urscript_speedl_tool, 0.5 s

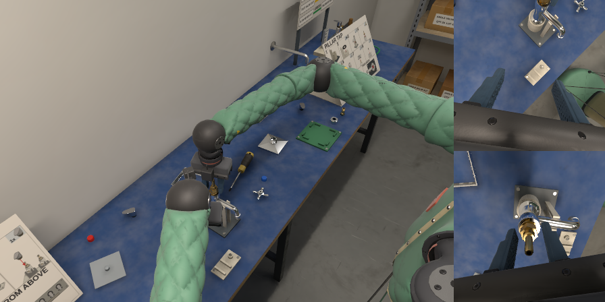R -67 802 697, 0 100 0, 95 0 -30, 36. L -85 712 507, 3 91 42, 100 0 -7, 70. Base. Camera 965, -2 68 73, 100 3 0

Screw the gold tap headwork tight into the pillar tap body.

speedl(in_tool([0.001, -0.001, -0.001, 0.00, -0.01, -0.01]), a=5) # right
rq_move(189) # right
speedl(in_tool([0.000, 0.000, 0.000, 0.00, 0.00, 0.00]), a=5) # left
rq_move(93) # left
set_base([0.000, 0.000, 0.000])
